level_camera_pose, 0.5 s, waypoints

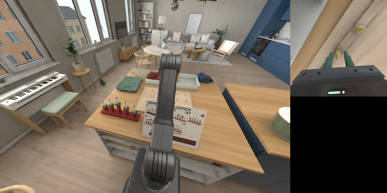R 219 707 653, 0 100 0, -48 0 88, 34. Base. Head 15 40. Camera 755, 0 65 76, 100 0 0
R555677413500600500452500588034 B500500500 E500500

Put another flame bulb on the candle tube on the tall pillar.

R555679413500600500452500588009 E499500
